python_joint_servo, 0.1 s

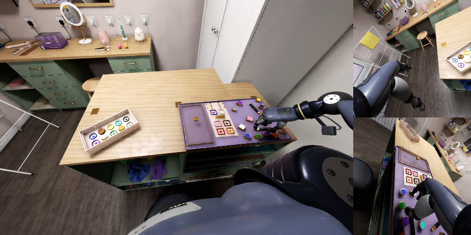R joints 92 126 -102 113 120 -63 -69, 251 -502 74, 1 1 -100, 70 71 1, 23, tips 15 20 124, 15 73 125, 6 44 74, -10 40 66, -21 39 59. L joints 88 96 -50 126 86 -94 44, 380 421 309, 0 0 -100, -97 -26 0, 96, tips 15 12 123, 21 -106 124, 4 -106 125, -13 -107 122, -28 -104 102. Torso joints 690. Camera 120 -28 536, 58 -23 -78, -37 -93 0
right.servo_j([1.598, 2.197, -1.784, 1.973, 2.097, -1.098, -1.211])
right.gripper.move(0.023)
right.move_thumb(0.015, 0.020, 0.124)
right.move_index(0.015, 0.073, 0.125)
right.move_middle(0.006, 0.044, 0.074)
right.move_ring(-0.010, 0.040, 0.066)
right.move_little(-0.021, 0.039, 0.059)
left.servo_j([1.532, 1.672, -0.873, 2.205, 1.506, -1.640, 0.764])
left.gripper.move(0.096)
left.move_thumb(0.015, 0.012, 0.123)
left.move_index(0.021, -0.106, 0.124)
left.move_middle(0.004, -0.106, 0.125)
left.move_ring(-0.013, -0.107, 0.122)
left.move_little(-0.028, -0.104, 0.102)
torso.move(0.690)

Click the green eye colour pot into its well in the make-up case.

right.servo_j([1.601, 2.198, -1.804, 1.952, 2.098, -1.093, -1.236])
right.move_little(-0.021, 0.040, 0.059)
left.servo_j([1.532, 1.673, -0.873, 2.205, 1.505, -1.638, 0.763])
